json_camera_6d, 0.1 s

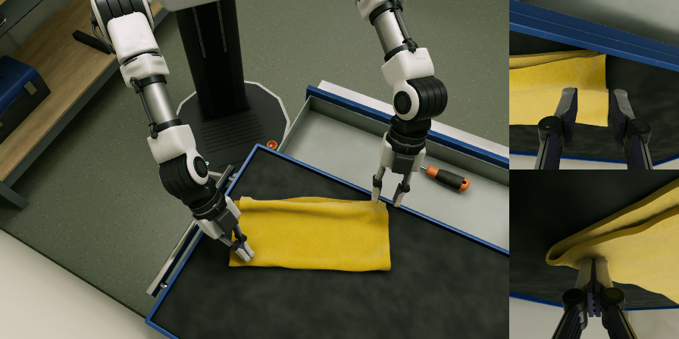R -20 168 799, 48 74 47, 69 -65 32, 0. L 269 54 802, -5 79 61, 97 18 -16, 30. Camera 1766, -5 -48 -88
{"right": {"position": [-0.020, 0.168, 0.799], "rotation": [-0.542, -0.168, 0.823, 0.688, -0.650, 0.321], "gripper": 0.000}, "left": {"position": [0.269, 0.054, 0.802], "rotation": [0.236, -0.583, 0.777, 0.971, 0.180, -0.160], "gripper": 0.030}}

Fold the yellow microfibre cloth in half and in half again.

{"right": {"position": [-0.020, 0.175, 0.797], "rotation": [-0.541, -0.168, 0.824, 0.690, -0.649, 0.321], "gripper": 0.000}, "left": {"position": [0.269, 0.054, 0.802], "rotation": [0.237, -0.582, 0.778, 0.970, 0.180, -0.160], "gripper": 0.030}}
